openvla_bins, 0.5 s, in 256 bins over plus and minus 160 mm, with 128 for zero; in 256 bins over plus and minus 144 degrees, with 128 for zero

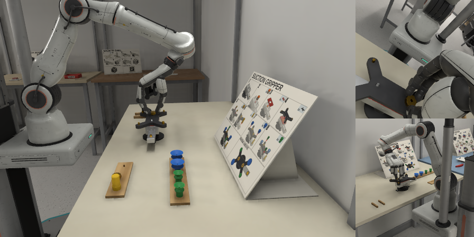R -103 -37 1059, 2 96 30, -100 2 1, 14, tips 16 49 176, 35 85 178, 9 85 178, -14 59 81, -31 59 73. Base. Camera 1253, -2 -95 -31

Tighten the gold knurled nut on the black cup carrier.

128 128 128 129 147 134 0 130 128 128 127 127 127 128 128 128 128 129 127 128 129 128 128 128 128
